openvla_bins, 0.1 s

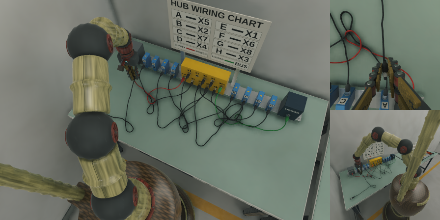R -165 -186 1193, 8 45 89, -95 -22 20, 14. Base. Camera 1923, -9 -45 -89

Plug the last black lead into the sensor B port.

143 121 136 129 132 136 15 128 128 128
